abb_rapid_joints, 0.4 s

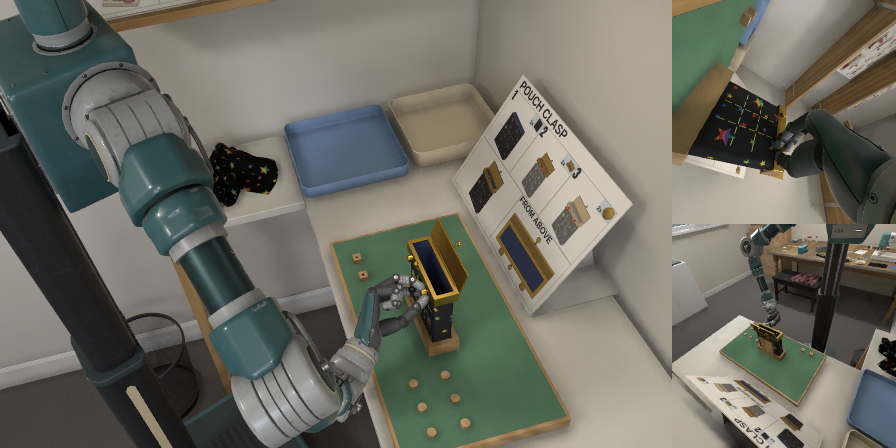R joints -3 62 -66 87 63 74 -95, 384 -305 174, 96 -28 8, 25 93 26, 3, tips 15 40 123, 24 56 125, 5 60 124, -10 43 56, -22 41 51. Torso joints 906. Base. Camera -58 -823 1066, 34 61 -72, 82 -57 -9
MoveAbsJ [-3.2,61.7,-66.4,87.1,62.7,74.1,-95.4], vmax, fine, tool0;
g_MoveTo 2.9;
Set_thumb [14.6,40.1,123.2];
Set_index [23.7,55.6,124.9];
Set_middle [5.4,60.4,124.4];
Set_ring [-10.4,43.4,55.5];
Set_little [-22.3,41.4,50.6];
Set_torso [906.4];
Set_base [0.0,0.0,0.0];

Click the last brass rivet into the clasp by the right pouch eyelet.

MoveAbsJ [-4.2,60.9,-65.1,88.5,65.8,73.7,-98.6], vmax, fine, tool0;
g_MoveTo 0.0;
Set_thumb [14.6,46.2,121.1];
Set_index [22.7,51.7,123.9];
Set_middle [6.5,54.4,121.4];
Set_ring [-10.6,43.6,55.3];
Set_little [-21.9,41.4,50.5];
